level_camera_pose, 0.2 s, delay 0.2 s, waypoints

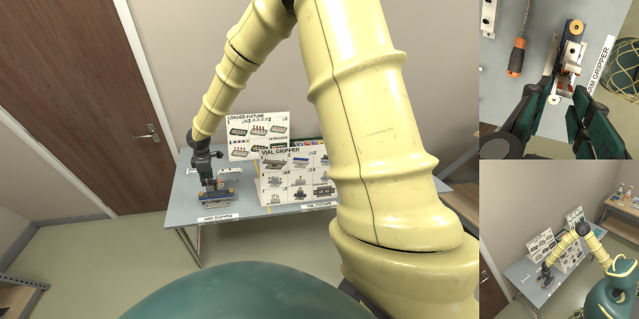R -149 569 477, 0 100 1, 13 1 -99, 31. Camera 750, 0 68 73, 100 0 0
R463642369500600501513501401031

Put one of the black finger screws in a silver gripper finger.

R468630380500600501513501401048
